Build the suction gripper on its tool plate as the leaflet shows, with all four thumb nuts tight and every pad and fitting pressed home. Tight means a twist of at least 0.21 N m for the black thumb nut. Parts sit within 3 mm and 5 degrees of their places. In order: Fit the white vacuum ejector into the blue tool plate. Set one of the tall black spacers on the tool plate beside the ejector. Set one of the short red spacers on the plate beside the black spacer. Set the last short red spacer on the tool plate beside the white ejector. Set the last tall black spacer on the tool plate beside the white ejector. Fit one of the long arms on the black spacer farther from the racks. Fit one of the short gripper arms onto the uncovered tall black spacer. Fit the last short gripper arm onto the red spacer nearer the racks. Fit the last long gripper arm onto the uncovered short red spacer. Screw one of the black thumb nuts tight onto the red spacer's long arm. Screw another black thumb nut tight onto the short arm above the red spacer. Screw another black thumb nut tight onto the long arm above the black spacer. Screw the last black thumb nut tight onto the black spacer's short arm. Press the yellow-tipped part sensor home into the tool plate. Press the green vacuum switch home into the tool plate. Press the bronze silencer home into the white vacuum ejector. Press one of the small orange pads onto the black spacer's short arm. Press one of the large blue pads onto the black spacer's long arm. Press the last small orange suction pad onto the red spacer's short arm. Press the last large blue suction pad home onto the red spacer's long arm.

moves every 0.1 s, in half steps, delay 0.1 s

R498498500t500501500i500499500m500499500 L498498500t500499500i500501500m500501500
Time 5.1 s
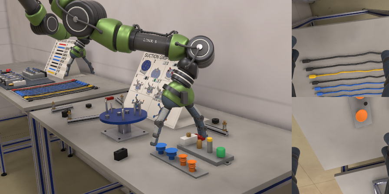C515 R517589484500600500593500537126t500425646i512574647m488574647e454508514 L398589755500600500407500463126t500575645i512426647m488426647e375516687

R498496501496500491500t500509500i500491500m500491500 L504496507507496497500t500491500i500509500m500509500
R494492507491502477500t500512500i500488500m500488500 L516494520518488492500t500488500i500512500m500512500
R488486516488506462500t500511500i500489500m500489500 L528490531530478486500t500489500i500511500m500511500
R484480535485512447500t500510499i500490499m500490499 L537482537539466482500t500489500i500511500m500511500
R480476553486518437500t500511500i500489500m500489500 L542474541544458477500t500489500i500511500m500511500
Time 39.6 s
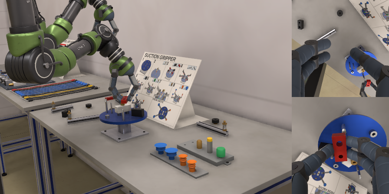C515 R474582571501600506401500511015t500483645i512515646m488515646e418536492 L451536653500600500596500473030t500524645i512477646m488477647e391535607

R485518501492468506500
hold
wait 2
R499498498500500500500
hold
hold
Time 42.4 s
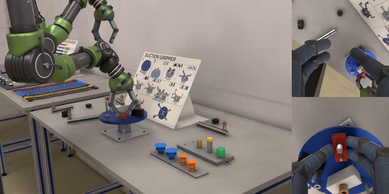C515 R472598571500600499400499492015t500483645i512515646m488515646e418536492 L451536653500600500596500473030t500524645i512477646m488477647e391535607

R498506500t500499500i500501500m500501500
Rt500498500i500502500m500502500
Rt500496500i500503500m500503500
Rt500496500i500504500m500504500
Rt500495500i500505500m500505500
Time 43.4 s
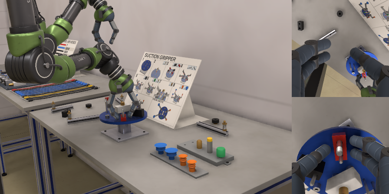C515 R472598571500600499400499492030t500476646i512523647m488522647e418536492 L451537654500600500596500472030t500524645i512477646m488477647e391535607

R522402450500518500500 L498600551500538500500
R532394423500528500500 L499614557500540498500
R538398406500534500500 L501618558500542498500
R545406395498538500500 L499618557500542498500
R548412390498540500500 L500618555502540500500
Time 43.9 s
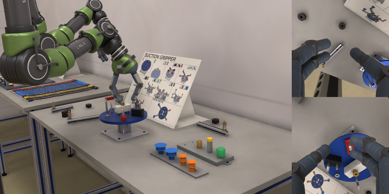C515 R478577558499600500400499509030t500476646i512523647m488523647e416536488 L452561667500600500583500445030t500524645i512477646m488477647e391534609

R549418386498542500500 L500620555502540500500
R549422384498542500500 L500620553502540499500
R550426382498542500500 L498620553500538498500
R552428381498544500500 L499618549500536498500
R553430379499544498500 L499602539500530498500
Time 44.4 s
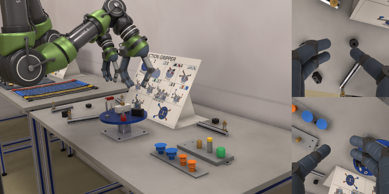C515 R489560534499600500408499538030t500476646i512523647m488523647e413536487 L452587679500600499564500423030t500524645i512477646m488477647e395532618

R553430377499546498500 L498578526502522500500
R553432377498546500500 L499546512
R554436375498546500500
R554436375498544500500 L499504498
R553440377498544500500
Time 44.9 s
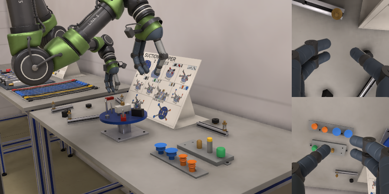C515 R500545509500600501426499567030t500476646i512523647m488523647e419536491 L452601684500600500554500416030t500524645i512477646m488477647e399529626

R545448393498538500500
R536460416498530500500
R522476450498518500500
R510488476
hold
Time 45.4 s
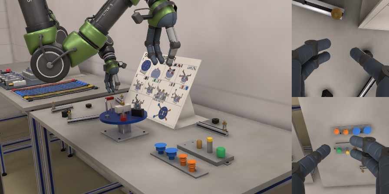C515 R509536490500600501443499582030t500476646i512523647m488523647e432535493 L452601684500600500554500416030t500524645i512477646m488477647e399529626

hold
R499500498
hold
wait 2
R499502498 L500498498
hold
